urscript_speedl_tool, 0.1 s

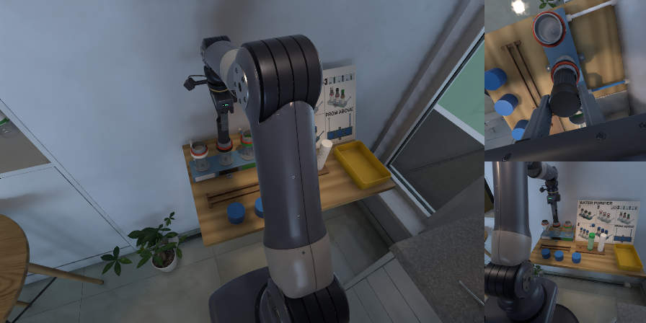R -61 494 582, 0 100 0, -28 0 96, 37. Base. Head -17 50. Camera 719, 0 76 65, 100 0 0

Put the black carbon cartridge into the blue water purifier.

speedl(in_tool([-0.006, -0.002, 0.107, 0.04, 0.00, -0.04]), a=5)
rq_move(183)
set_base([0.000, 0.000, 0.00])
set_head([0.00, 0.00])
